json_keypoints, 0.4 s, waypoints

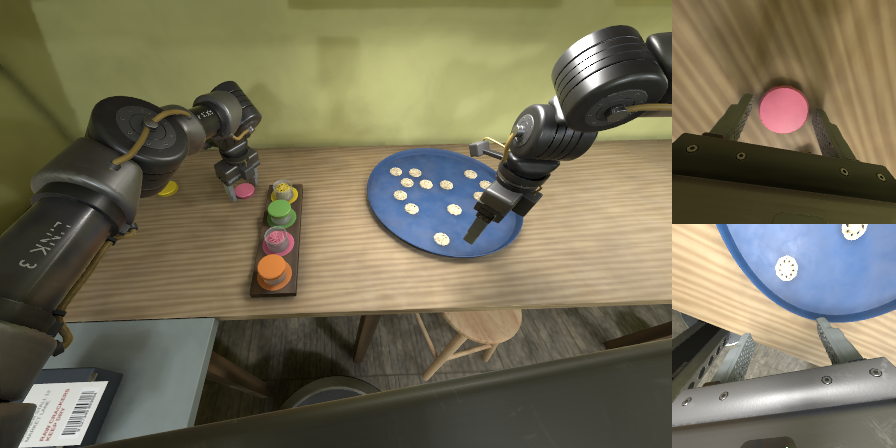R 395 -353 137, 0 0 -100, 54 -84 0, 78. L 714 177 16, 12 13 -98, 73 -69 0, 74. Base. Head -9 52. Camera 125 -12 544, 61 -9 -78, -15 -99 0
{"right": {"points": [395.0, -353.7, 257.0, 368.4, -312.3, 137.2, 421.3, -394.4, 136.9]}, "left": {"points": [699.4, 161.4, 134.6, 747.9, 144.1, 16.4, 679.5, 209.0, 16.4]}, "base": [0.0, 0.0, 0.000], "head": [-0.151, 0.900]}

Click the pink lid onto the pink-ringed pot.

{"right": {"points": [395.0, -353.5, 257.1, 368.4, -312.1, 137.2, 421.2, -394.2, 136.9]}, "left": {"points": [699.3, 161.3, 134.8, 741.3, 150.3, 16.7, 686.1, 202.6, 16.7]}, "base": [0.0, 0.0, -0.001]}
